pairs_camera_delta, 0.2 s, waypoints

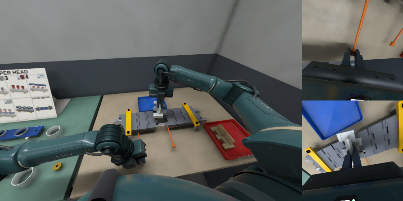R 47 26 548, 0 76 64, 100 3 -3, 6. L -43 246 411, 34 69 64, 93 -36 -10, 14. Base. Camera 493, 0 -77 -64

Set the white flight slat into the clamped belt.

R: position x=+4 y=+13 z=-9 rotation rx=-0.3 ry=-6.3 rz=-5.3 grip=-6 | L: position x=+0 y=+0 z=+0 rotation rx=-0.1 ry=-0.1 rz=+0.0 grip=-14
